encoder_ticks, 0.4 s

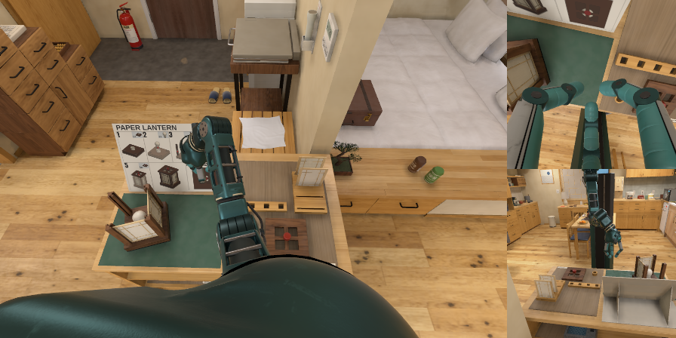R joints -37 31 82 34 -87 131, 442 358 266, -1 4 -100, 5 -100 -4, 24, tips 0 -20 152, 18 10 152, -18 10 153. Torso joints 845. Base. Camera 95 28 946, 52 22 -83, 39 -92 0
1626,2403,2978,2434,1058,3533,24,0,-20,152,18,10,152,-18,10,153,845,0,0,2048

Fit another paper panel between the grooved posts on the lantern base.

1748,2436,2985,2364,1056,3627,24,0,-20,153,18,10,152,-18,10,153,845,0,0,2048
